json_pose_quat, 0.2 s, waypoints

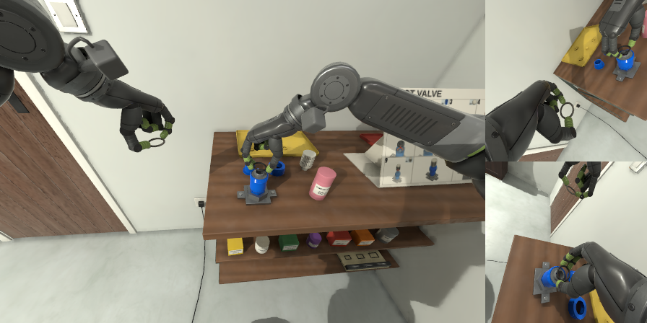R 532 -105 952, 0 0 -100, 50 86 0, 29, tips 15 23 125, 24 67 125, 6 68 125, -10 42 58, -22 41 52. L 549 130 1014, 0 0 -100, -87 50 0, 18, tips 17 -24 106, 17 -69 108, 6 -44 67, -10 -42 59, -22 -40 54. Base. Head -8 22. Camera 222 -12 1205, 79 -12 -61, -13 -99 3
{"right": {"position": [0.532, -0.105, 0.952], "rotation": [0.001, 0.261, 0.965, 0.001], "gripper": 0.029, "thumb": [0.015, 0.023, 0.125], "index": [0.024, 0.067, 0.125], "middle": [0.006, 0.068, 0.125], "ring": [-0.010, 0.042, 0.058], "little": [-0.022, 0.041, 0.052]}, "left": {"position": [0.549, 0.130, 1.014], "rotation": [0.002, -0.502, 0.865, 0.001], "gripper": 0.018, "thumb": [0.017, -0.024, 0.106], "index": [0.017, -0.069, 0.108], "middle": [0.006, -0.044, 0.067], "ring": [-0.010, -0.042, 0.059], "little": [-0.022, -0.040, 0.054]}, "base": [0.000, 0.000, 0.000], "head": [-0.132, 0.386]}

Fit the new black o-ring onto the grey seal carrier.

{"right": {"position": [0.531, -0.105, 0.950], "gripper": 0.015, "thumb": [0.017, 0.031, 0.123], "index": [0.023, 0.063, 0.124], "middle": [0.006, 0.066, 0.125], "little": [-0.021, 0.040, 0.053]}, "left": {"position": [0.548, 0.130, 1.014], "rotation": [-0.001, -0.502, 0.865, 0.003], "gripper": 0.014, "thumb": [0.017, -0.026, 0.105], "index": [0.018, -0.065, 0.106], "little": [-0.021, -0.040, 0.054]}}
